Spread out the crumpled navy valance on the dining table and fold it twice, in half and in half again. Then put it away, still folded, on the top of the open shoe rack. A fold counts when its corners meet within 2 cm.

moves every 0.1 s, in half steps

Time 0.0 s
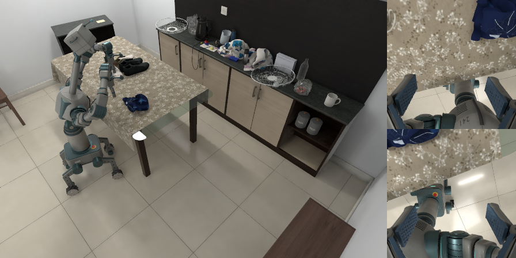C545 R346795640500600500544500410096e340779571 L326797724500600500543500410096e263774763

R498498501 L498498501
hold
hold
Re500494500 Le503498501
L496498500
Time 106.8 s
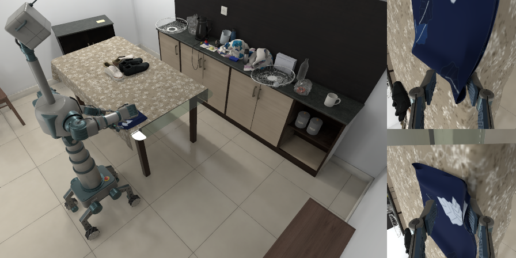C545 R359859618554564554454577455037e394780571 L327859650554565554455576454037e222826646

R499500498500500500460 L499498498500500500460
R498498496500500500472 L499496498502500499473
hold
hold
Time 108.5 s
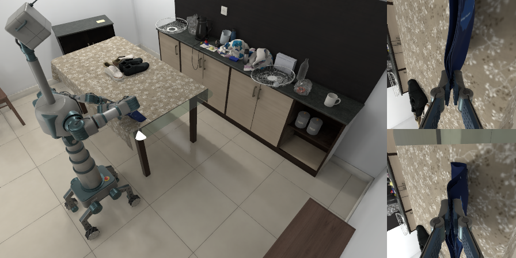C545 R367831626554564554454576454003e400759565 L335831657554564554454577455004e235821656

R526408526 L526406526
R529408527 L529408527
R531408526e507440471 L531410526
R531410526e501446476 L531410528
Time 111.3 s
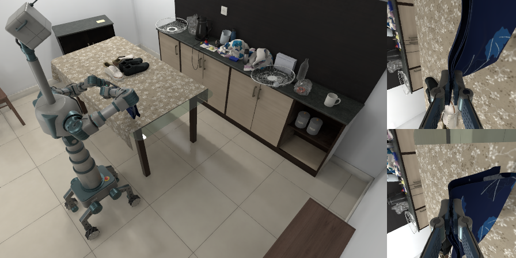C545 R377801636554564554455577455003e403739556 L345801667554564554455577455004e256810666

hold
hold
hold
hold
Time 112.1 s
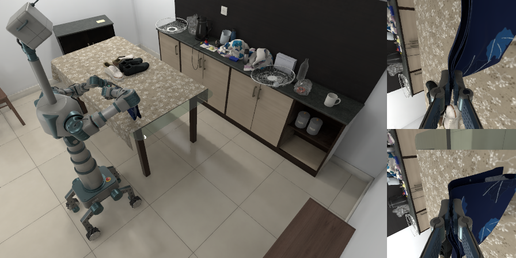C545 R383801632556564553454577455003e407739552 L352801665556564552454577455004e262810665

B511468480
B513462477
B515456473
B517450469
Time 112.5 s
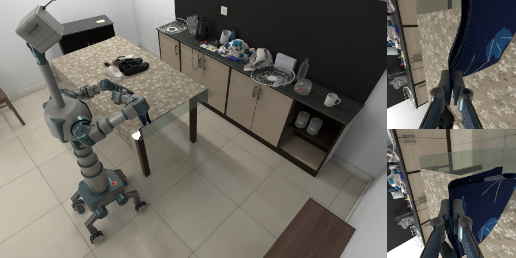C545 R406801615559564549450577459003e423739535 L378800650559564548450577459004e287810658

B518446466
B519442463
R498496496 B520438461
B521435460
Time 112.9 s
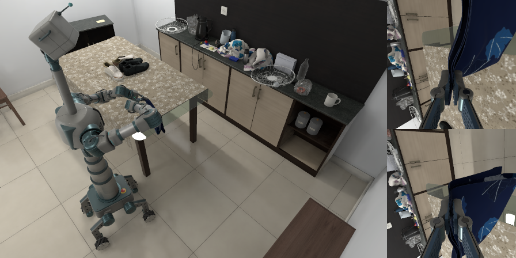C545 R437801589564564542446577465003e443739508 L413801627564564541446577465004e321810646

B522433458
R498496496500502500500 B523431457
B523430457
B522431457
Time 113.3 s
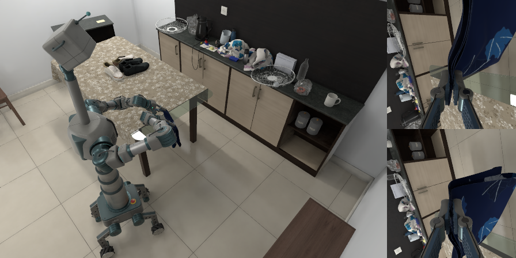C545 R469801555569564532442576473003e464739475 L450801595569564533442577472004e361810626

B521433458
B521435459
B520438461
B519441463
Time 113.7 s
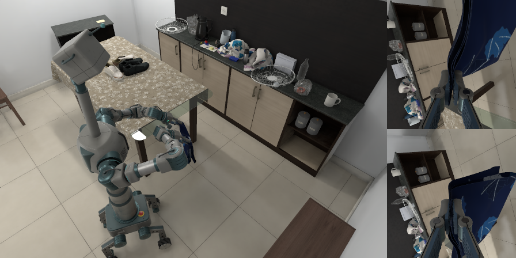C545 R494801519573564524439577480003e480739440 L480801561573564524439577480004e395810603

B518445466
B517450469
B515456472
B513462476
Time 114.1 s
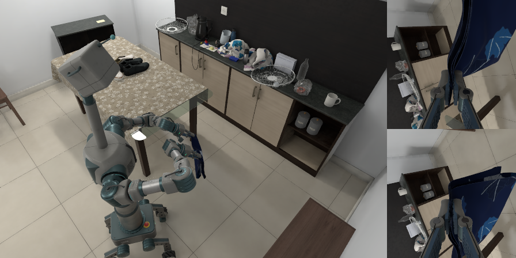C545 R510801489574564518437577486003e490739412 L500801533574564518437577485004e420810582

B511468480
B509475484
B506483489
B503490494
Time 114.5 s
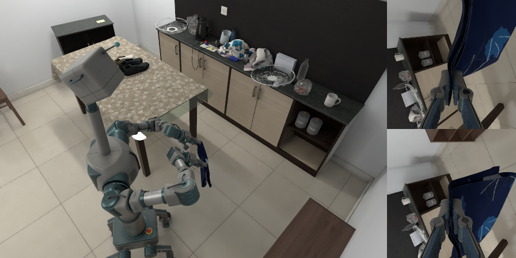C545 R517801475575564514437576488003e493739397 L509800519575564515437577488004e432810570

B502497497
B504502497
B508505493
B513508489
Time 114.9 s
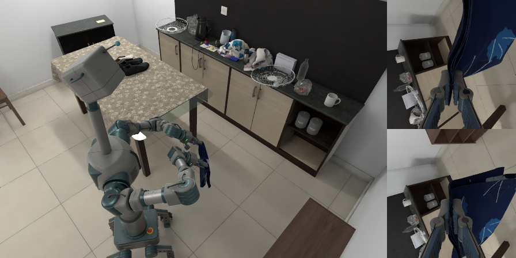C545 R519800476576564513437577489003e495739396 L511800520576564513437577489004e436810570

B518512484
B524515479
B529517475
B533520471
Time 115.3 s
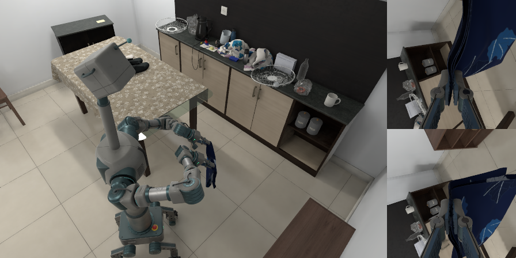C545 R530800475576564508436577493003e500739397 L525800520576564508436577493004e452810574

B538523467
B542526464
B546528461
B550529457
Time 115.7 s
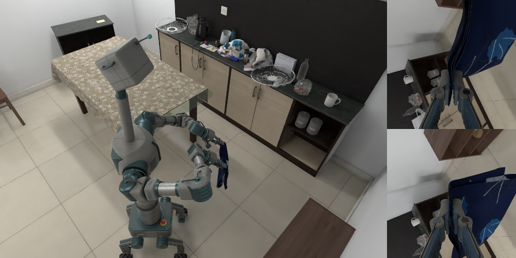C545 R548800474577564499436577501003e509739400 L549800519577564500436577500004e480810581

B553531454
B556532452
B559534450
B561535448
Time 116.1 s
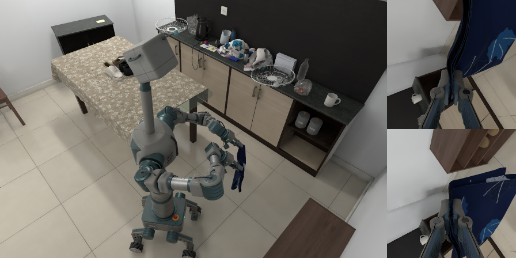C545 R572800469576564488437577510003e522739401 L579801514576564488436577510004e519810585

B562536447
B563536446
B564537445
B565537444
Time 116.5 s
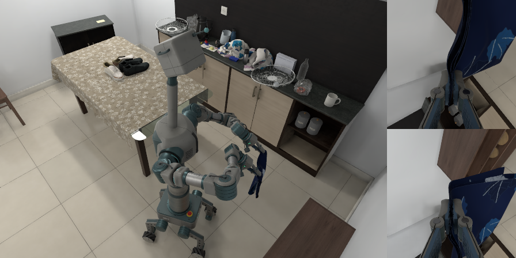C545 R597800460573564476439577520003e536739401 L611801503573564476439577520004e564810582

B565537445
B564536445
B562536446
B561535448
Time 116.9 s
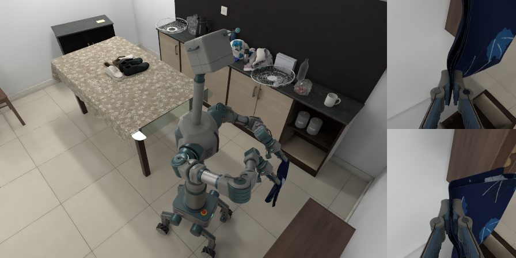C545 R620801446568564464443577530003e550739398 L641801486568564465443577530004e608810572

B559534449
B557533451
R497498497 B554532454
B551530456
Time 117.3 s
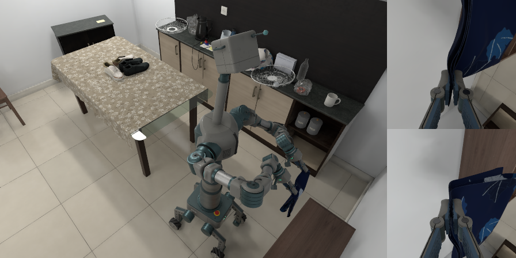C545 R639801431562564455448577538003e563739393 L665801468562564455448577538004e645810557

B547528459
B543526462
B539523466
B535521470
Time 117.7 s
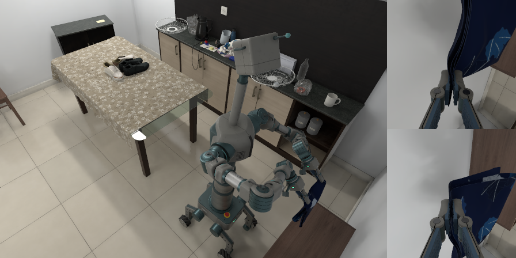C545 R651801418556564448452577543003e571739389 L681801452557564449452577543004e672810542

B530518474
B525516478
B521513482
B516510486
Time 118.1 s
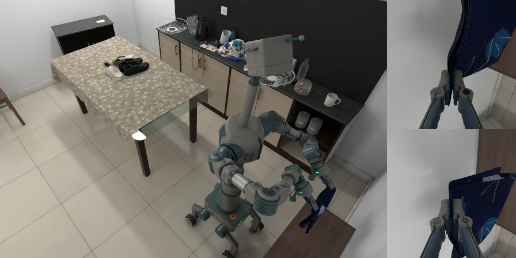C545 R658801410553564445455577546003e577739385 L690801441553564445455577546004e688810531

B510506491
hold
hold
hold
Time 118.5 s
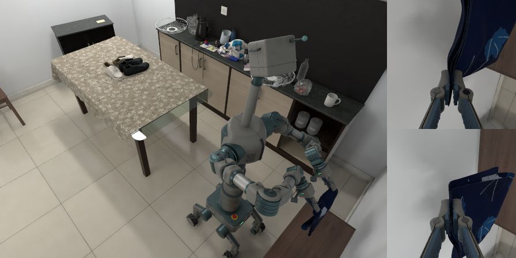C545 R658800409552564444456577547003e578739384 L691800440553564444456577546004e691810528

hold
hold
hold
hold
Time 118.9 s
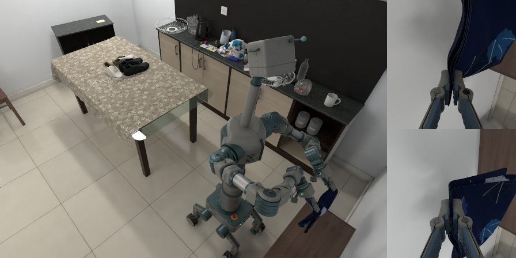C545 R658801409552564444456577547003e578739385 L691801440553564445456577546004e691810529

hold
hold
hold
hold
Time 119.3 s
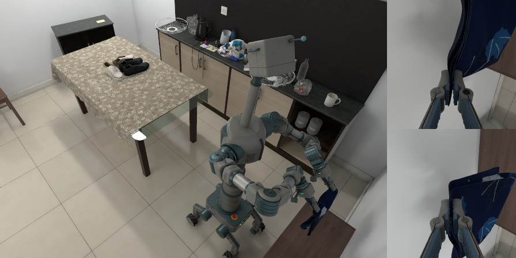C545 R658801409552564444456577547003e578739385 L691801440553564444456577546004e691810529

hold
hold
hold
hold
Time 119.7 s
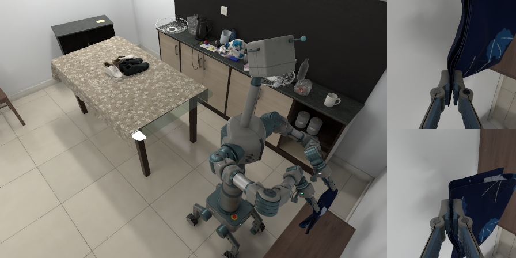C545 R658801409552564444456577547003e578739385 L691801440553564444456577546004e691810529

hold
hold
hold
R501500497 L501500497
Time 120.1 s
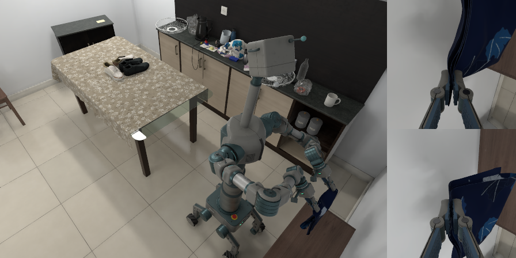C545 R658801409552564444456577547003e578739385 L691801440553564444456577546004e691810529

R517518480 L517518480
R536538461500498500500 L534538464
R546546450 L545546453500498500500
R546548450 L547546452
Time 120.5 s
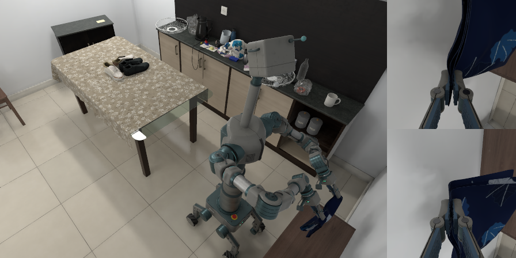C545 R667809400552565444455576546003e580744384 L699809431553565446455576546004e690811529

R545546453501498497500 L544546455
R543546453 L540546457499500498500
R540546457499496498500e517536504 L538548458
R537546460e518534507 L539548459e494508492
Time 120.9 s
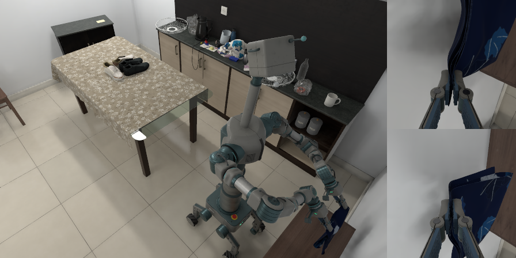C545 R676820390553565445454576546003e583753384 L709820422553565446455576546004e688814526

R536546463e518538507 L536548463e490512482
R534546464e517542508 L534546464
R533548464e521540513 L533548464
R533546464e521544515 L533546464
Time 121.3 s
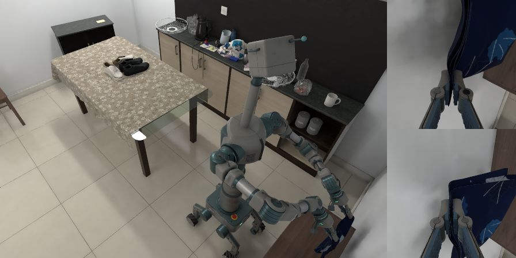C545 R685831382553565445454576546003e587760387 L717831414553565446455576546004e686816522

R530542468e520542516 L531544470
R525538472 L525538472
R522534475 L522532475
R519530479 L519530479
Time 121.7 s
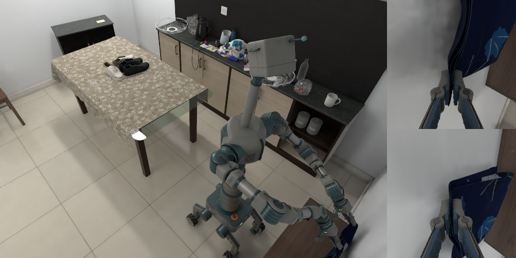C545 R691840376553565445454576546003e591768390 L723840408553565446455576546004e684816517

R515522485 L515524485
R509516490 L509516490
R502506495 L502506495
hold
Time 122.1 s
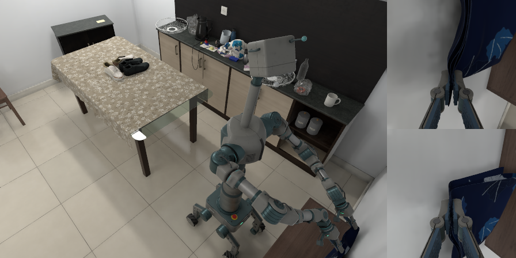C545 R693844374553564445454576546003e593772392 L725844405554564445455576546004e683817514

hold
hold
hold
hold
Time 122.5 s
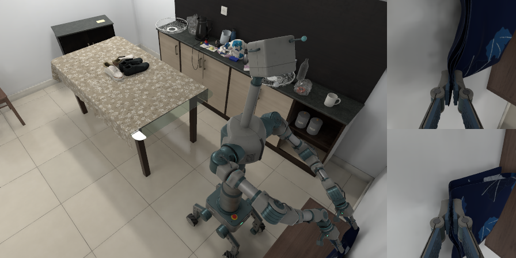C545 R693844374553564445454576546003e593772392 L725844406554564445455576546004e683817514

hold
hold
hold
R493512505 L493512505
R489528509 L487526510
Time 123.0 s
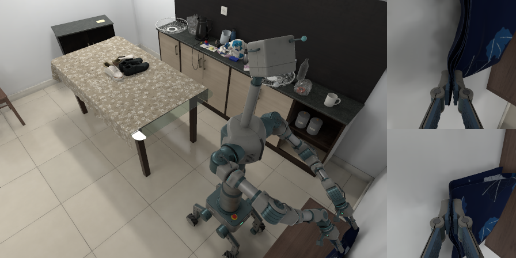C545 R692845374553564445454576546003e593773392 L725845406553565445455576546004e683817515

R479530518 L479530518
R472522525 L473522524
R461516536 L463514535
R453512544 L455508543
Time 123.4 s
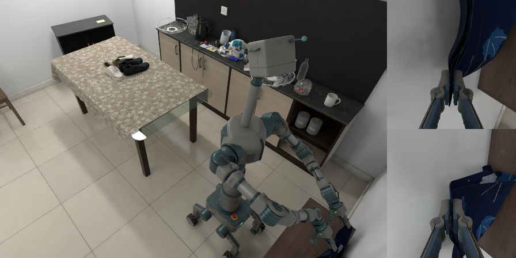C545 R687851379554564445455577545003e591776390 L720850411554564445455577546004e681821521

R449512548e489502489 L449512550
R446518551e487506490 L446518551
R444526552e491514495 L445526554
R444532552 L445532554
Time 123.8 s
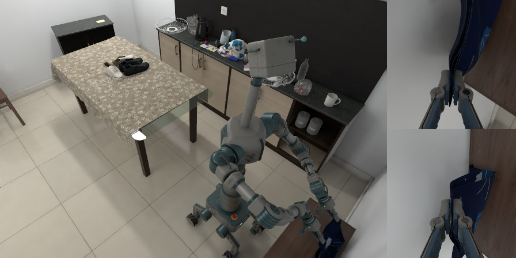C545 R676855390554564445455577545003e588777388 L709855422554564445455577546004e679826532

R445540554 L444540552
R447546553 L448546551
R449554548 L451552547
R453558544 L454558546
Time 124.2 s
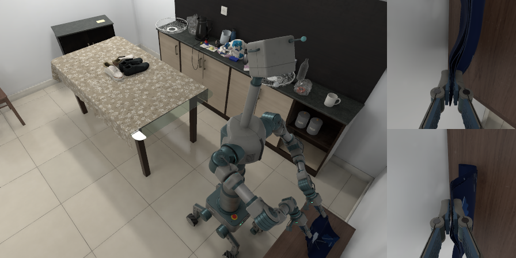C545 R665865401554564445455577545003e587785389 L698865433554564445455577546004e673830543

R459562541e507540521 L456562540
R462564538e523522529 L461564536
R466562532e532512534 L466562532
R470560526e534512538 L469562529
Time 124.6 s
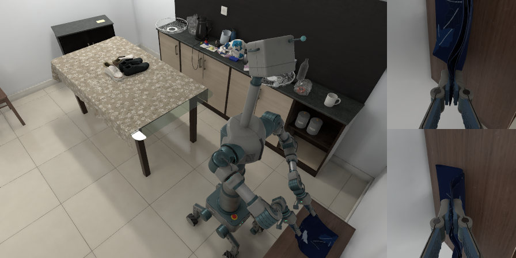C545 R657880410554564445455577545003e591791395 L690879441554564446455577546004e667834550

R474556522e532514539 L473558524
R476552521e526518537 L478552520
R479546518e518522532 L481546517
R486538513e512520528 L485538515
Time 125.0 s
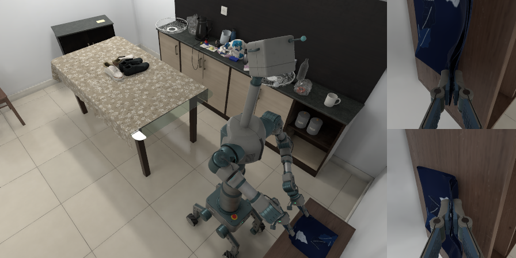C545 R653892414554564445455577545003e596795402 L685892446554564446455576546004e661837553

R491522508e507512517 L491522508
R495506504e502504506 L494506502
hold
hold
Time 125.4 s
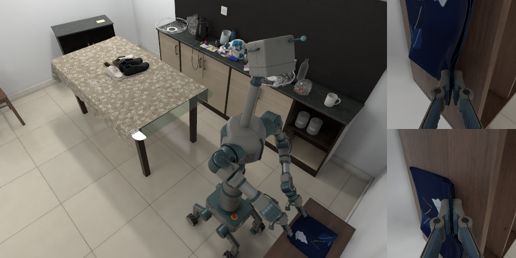C545 R652895415554564445455577546003e597796405 L684895447554564446455577546004e660838553

hold
hold
L500496500
hold
L500496500
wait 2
R497498499502500499513 L498496501500500500512
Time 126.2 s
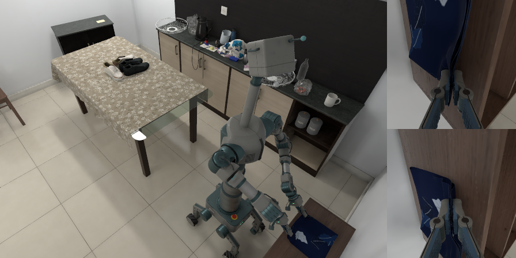C545 R652895415554564445455577546003e597796404 L685895447554564446455576546004e660838553

hold
R498496501
hold
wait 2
R496498502 L496496502
